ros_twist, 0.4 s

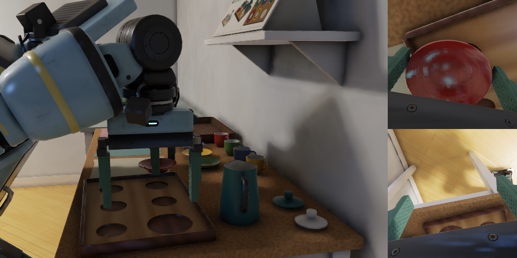R 392 -531 181, 0 0 -100, -100 0 0, 110. L 470 -15 68, 1 0 -100, -49 -87 0, 106. Base. Camera 352 -1037 378, 19 96 -20, 98 -20 0

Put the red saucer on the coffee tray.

right_twist: {linear: {x: 0.000, y: 0.000, z: 0.000}, angular: {x: 0.00, y: 0.00, z: 0.00}}
right_gripper: {position: 0.110}
left_twist: {linear: {x: -0.166, y: -0.039, z: -0.002}, angular: {x: 0.00, y: 0.00, z: 0.00}}
left_gripper: {position: 0.100}
cmd_vel: {linear: {x: 0.000, y: 0.000}, angular: {z: 0.000}}
